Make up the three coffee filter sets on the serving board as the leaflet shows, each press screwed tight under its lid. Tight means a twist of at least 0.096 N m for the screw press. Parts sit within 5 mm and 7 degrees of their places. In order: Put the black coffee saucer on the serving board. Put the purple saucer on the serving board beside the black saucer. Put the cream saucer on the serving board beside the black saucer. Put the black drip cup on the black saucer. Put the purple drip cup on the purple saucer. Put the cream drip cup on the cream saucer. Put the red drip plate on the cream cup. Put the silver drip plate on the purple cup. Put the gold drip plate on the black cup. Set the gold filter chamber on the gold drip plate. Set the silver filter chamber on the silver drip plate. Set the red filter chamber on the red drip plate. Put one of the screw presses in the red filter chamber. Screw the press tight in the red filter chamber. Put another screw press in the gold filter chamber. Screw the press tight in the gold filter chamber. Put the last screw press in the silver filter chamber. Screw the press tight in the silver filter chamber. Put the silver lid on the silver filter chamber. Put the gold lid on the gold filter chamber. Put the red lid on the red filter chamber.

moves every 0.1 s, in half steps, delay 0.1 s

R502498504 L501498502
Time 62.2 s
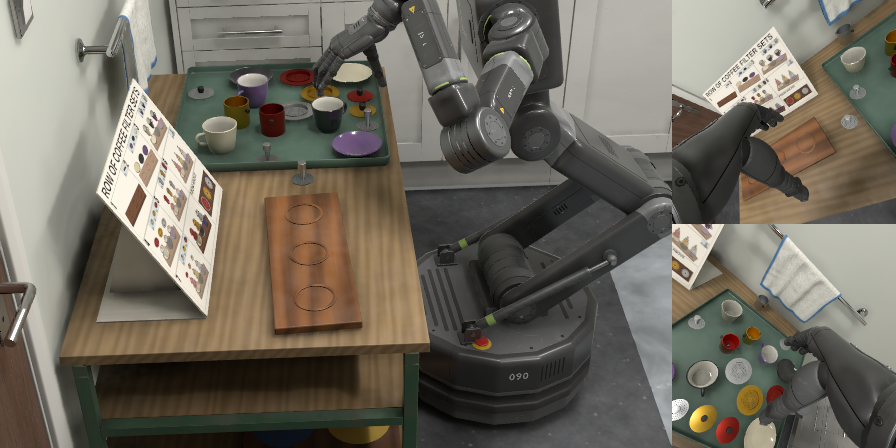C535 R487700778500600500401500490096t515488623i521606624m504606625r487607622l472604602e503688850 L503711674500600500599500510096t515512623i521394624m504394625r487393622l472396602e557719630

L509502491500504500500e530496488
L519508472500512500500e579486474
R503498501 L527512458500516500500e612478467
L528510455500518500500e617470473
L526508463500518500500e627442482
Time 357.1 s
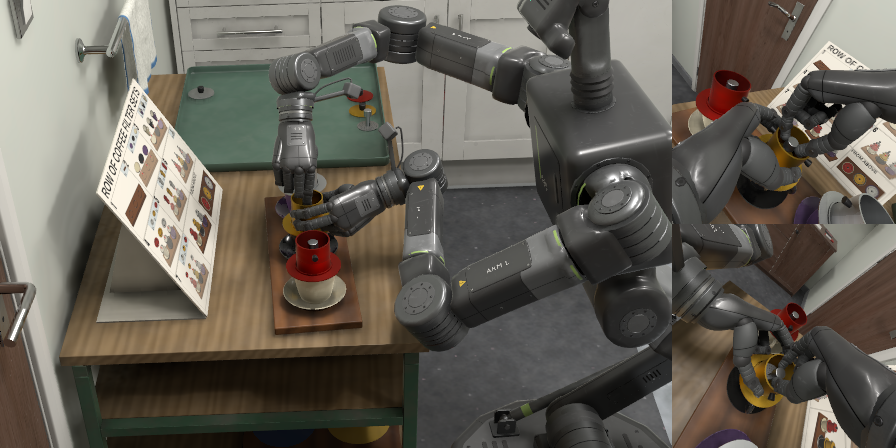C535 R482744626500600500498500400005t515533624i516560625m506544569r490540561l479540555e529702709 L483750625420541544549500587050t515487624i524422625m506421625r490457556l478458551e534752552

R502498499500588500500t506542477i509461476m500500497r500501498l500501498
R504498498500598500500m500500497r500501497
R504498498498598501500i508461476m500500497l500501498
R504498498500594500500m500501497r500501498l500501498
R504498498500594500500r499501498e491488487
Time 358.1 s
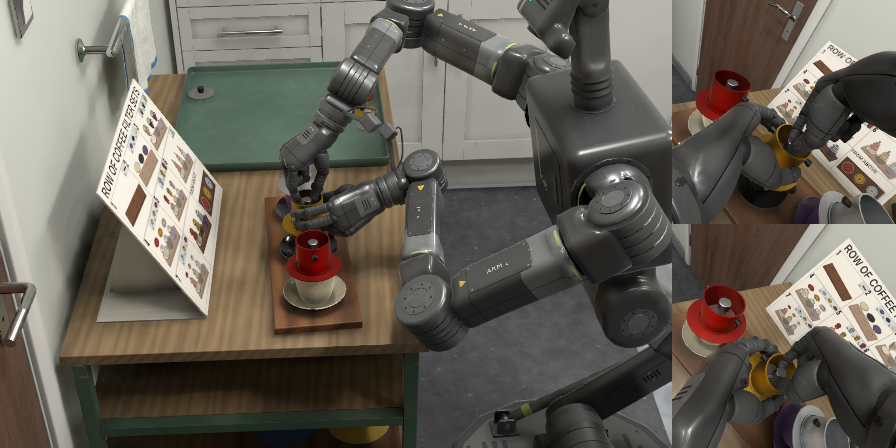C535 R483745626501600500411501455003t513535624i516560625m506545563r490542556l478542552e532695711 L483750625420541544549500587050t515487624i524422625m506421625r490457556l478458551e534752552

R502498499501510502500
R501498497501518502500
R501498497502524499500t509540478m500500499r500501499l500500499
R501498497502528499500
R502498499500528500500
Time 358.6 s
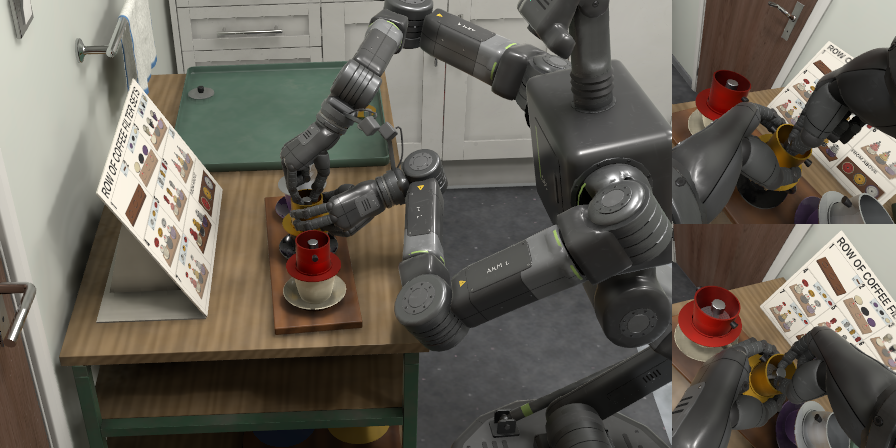C535 R482745626500600501406500466003t513535624i516560625m507545563r490543556l478542551e531694709 L482750625420541544549500587050t515487624i524422625m506421625r490457556l478458551e534752552

R502498499500528500500
R502498499500526500500
R501498497502526499500
R503498496501526502500
R501498497500528500500e488486477
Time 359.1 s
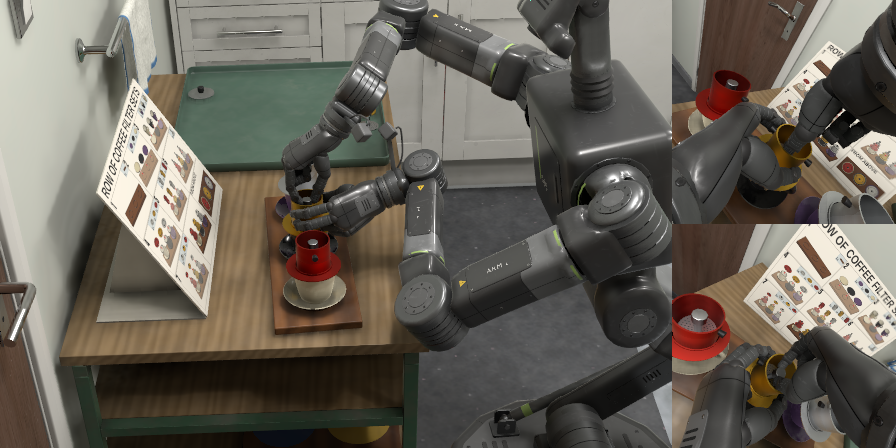C535 R482745626500600501401500490003t514534624i516560625m507545562r490543556l478542551e528693705 L482750625420541544549500587050t515487624i524422625m506421625r490457556l478458551e534752552

R502498499500528500500t510540477i508461476
R502498499502528499500
R501498497501528502500
R501498497500528500500
R501498497500526500500
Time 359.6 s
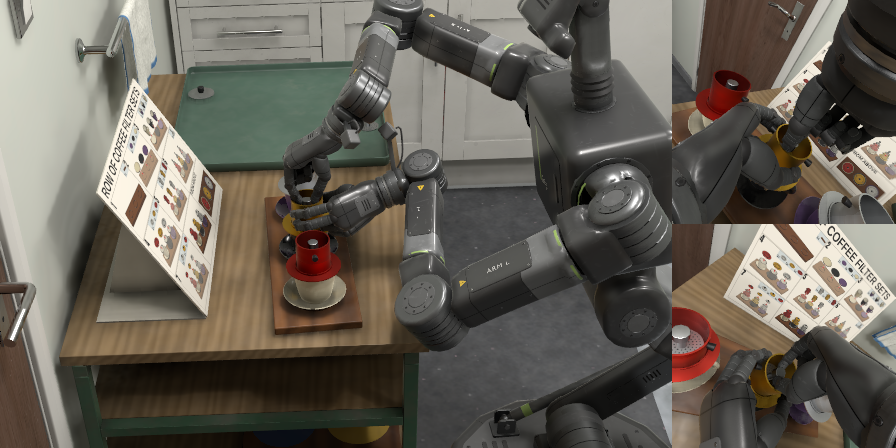C535 R482745626500600500401500511003t515534624i516560625m507545562r490543556l478542551e525691700 L482750625420541544549500587050t515487624i524422625m506421625r490457556l478458551e534752552

R501498497502526499500
R503498496500526500500
R503498496500528500500
R502496499500528500500
R501496497500526500500
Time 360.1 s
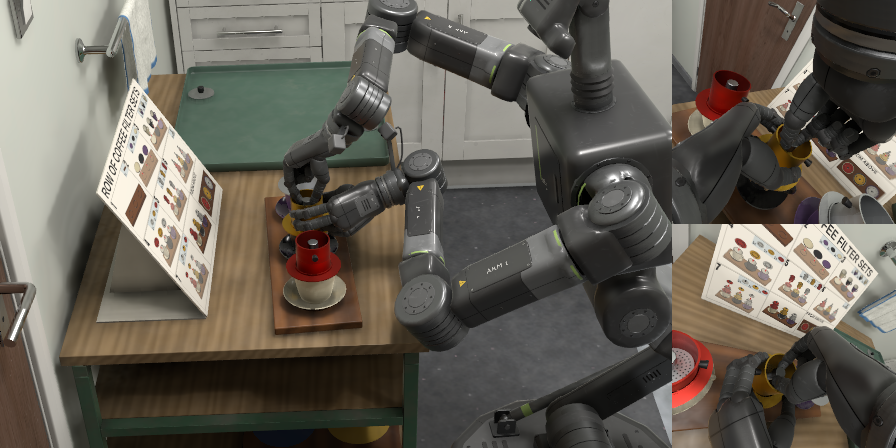C535 R483745626500600500406500535003t516534624i516560625m507545562r490543556l478542551e522690694 L482750625420541544549500587050t515487624i524422625m506421625r490457556l478458551e534752552

R501496497500526500500
R501496497500526500500e490492473
R502496499500528500500
R502496499501528502500
R502498499500528500500e493488474
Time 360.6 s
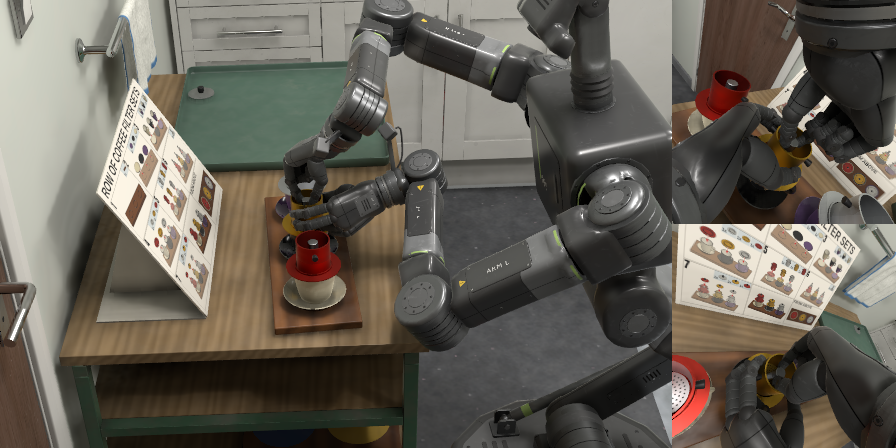C535 R483744626500600500416500554003t515534624i516560625m507545562r490543556l478542551e520689689 L482750625420541545549500587050t515487624i524422625m506421625r490457556l478458551e534752552

R501498497502526499500e496474471
R501496497502520499500
R503496496500514500500e499480482
R502496499500510500500
R502496499500510500500e501484490
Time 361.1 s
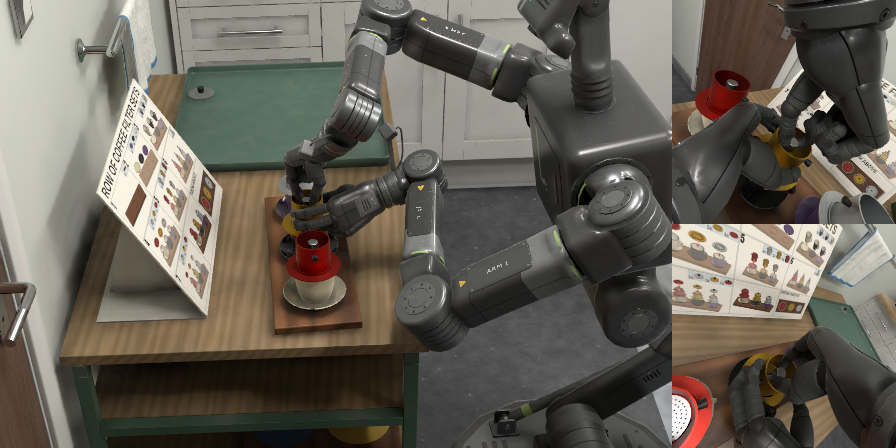C535 R483744626500600500425500566003t513535623i516560625m507545562r490543556l478542551e519684684 L482750625420541545549500587050t515487624i524422625m506421625r490457556l478458551e534752552

R502496499500510500500e500488487 Lt502470494m500515496
R502496499500510500500e501486488
R502498499500510500500t513540478e500492491
R502496499500510500500e499488489
R502496499500510500500e501488488
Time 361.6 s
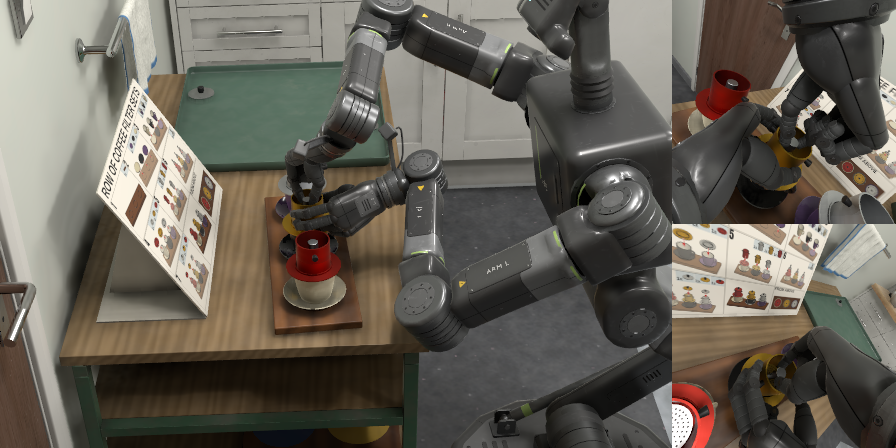C535 R483744626500600500430500571003t512535623i516560625m507545562r490543556l478542551e519682682 L482750625420541545549500587050t515487624i524422625m507421625r490457556l478458551e534752552

R504498498500510500500e500488484
R501496497500510500500e500490487
R501498497500510500500e501490488
R502496499500510500500e500492487
R502498499500510500500t514540477i508461476e500492487
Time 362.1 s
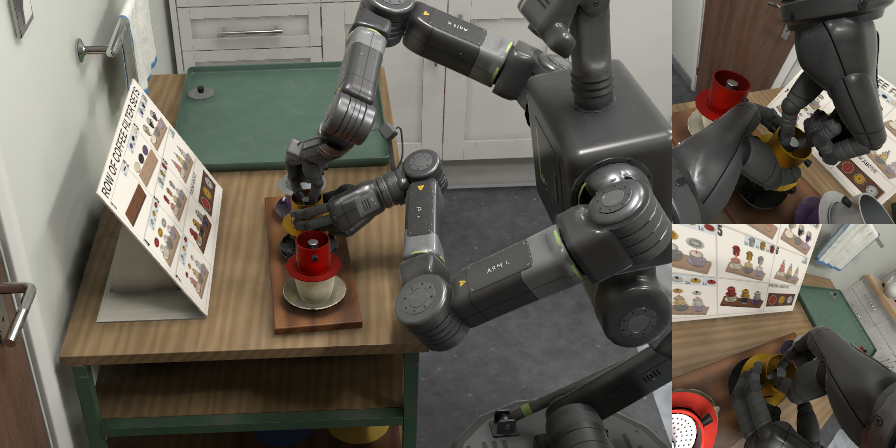C535 R483745626500600500436500577003t512535624i517560625m507545562r490543556l478542551e520679679 L482750625420541545549500587050t515487624i524422625m507421625r490457556l478458551e534752552

R502498499500498500500e499502498 L502498499500500500500
hold
hold
hold
hold
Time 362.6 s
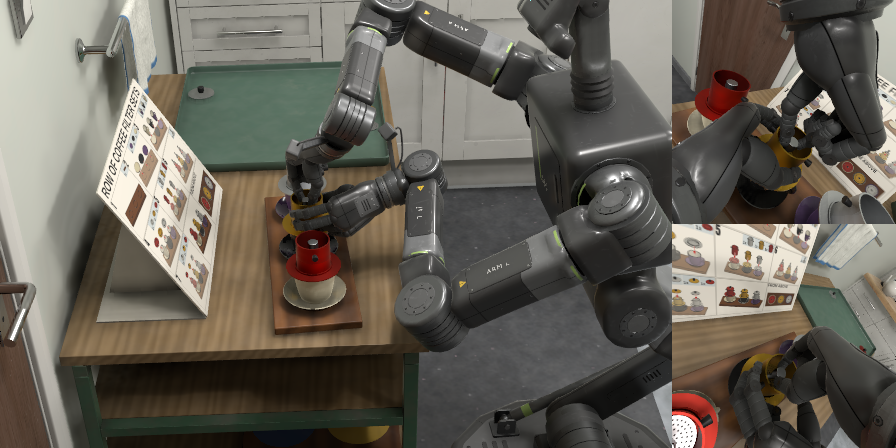C535 R483745626500600500435500576003t513534624i516560625m507545562r490543556l478542551e520679680 L482750625421541545549500587051t515487624i524422625m507421625r490457556l478458551e534752552

Rt511530487i505471486 Lt501478497i499510499m500511498
R504498498500502500500t503509497i501491497 Lt500494500i500503500m500503500
Rt500499500i500501500 Lt500501500i500499500m500499500
R502498499t500499500i500501500 Lt500501500i500499500m500499500
Rt501499500i500502500 Lt500501500i500498500m500498500
R502496499t501498500i500502500 L504494498t500502500i500498500m500498500
R501476497i500503500 L514480492t500506500i500494500m500494500r500501502l500500501
R500454500500496500500t501497500e514466501 L528462485500502500500t500510500i499489500m500489500r500501504e493486490
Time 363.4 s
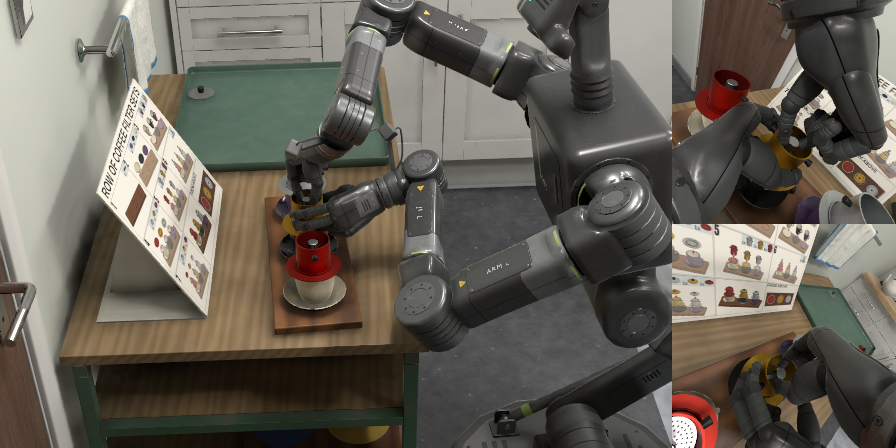C535 R482744626500600500436500577008t512531624i516563625m507545562r490543556l478542551e520678680 L483749625421541545549500587059t515491625i524418625m507417625r490458556l478458551e534752552

R495434512500484500500e529448521 L533436473498506496500t500511500i499488500m500488500l501502505e477460478
R490430533500470500500t501495500i499503500m500499505r500498504l501499504e540454549 L532416462496512493500t500507500m499492500r500501506l501501503e489482479
R486442558500462500500t502495500i499504500m500499506r500499504l500499503 L514412438492518486500i500496500l501502505e497494456
R483458577500458500500m500501507r500498507l501498506 L497424413487524480500r500501505l500501504
R483472591500458500500m500500502r500500504l500499503 L483436393484530479500t500499500r500501503
